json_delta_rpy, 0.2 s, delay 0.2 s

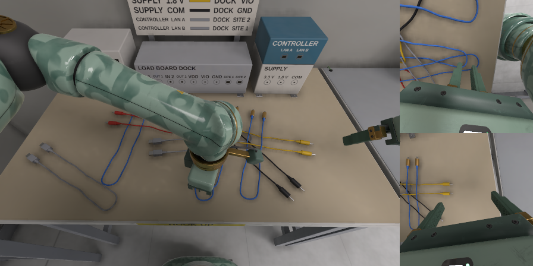R 385 -396 131, 39 0 -92, 1 -100 0, 110. L 323 -15 47, 0 1 -100, -95 30 1, 20. Base. Head 0 54. Camera 152 0 472, 59 0 -80, 0 -100 0

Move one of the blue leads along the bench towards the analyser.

{"left": {"position": {"x": 0.5, "y": -0.4, "z": -4.7}}}
